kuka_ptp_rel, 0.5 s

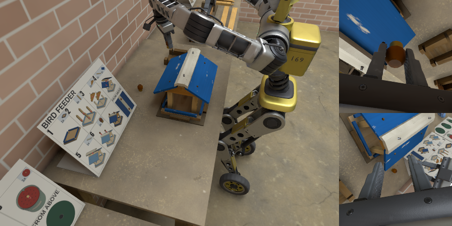R joints 96 49 -65 113 -58 73 -110, 367 -56 364, 0 71 -71, 0 71 71, 40. L joints 117 24 -113 71 -49 89 85, 492 111 273, -17 -16 -97, 68 -73 0, 29. Torso joints 380. Base. Camera 135 1004 794, 26 -64 -72, -93 -37 0

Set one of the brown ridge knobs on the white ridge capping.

L: PTP_REL {A1 12.28, A2 8.79, A3 -0.03, A4 26.37, A5 3.50, A6 -9.20, A7 31.80}
L: GRIP(0.0)
